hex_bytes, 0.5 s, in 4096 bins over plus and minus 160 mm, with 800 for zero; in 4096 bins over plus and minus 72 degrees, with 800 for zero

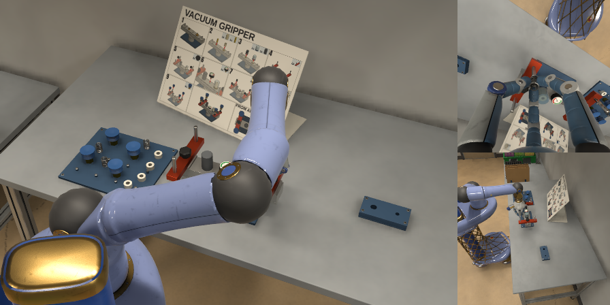R 89 956 952, 0 100 0, -91 0 41, 12, tips 0 -14 146, 13 7 146, -11 6 146. Base. Camera 1145, 1 68 73, 100 -1 0

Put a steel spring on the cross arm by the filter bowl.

803803897800800800FFF800800800800800800800800800800800800
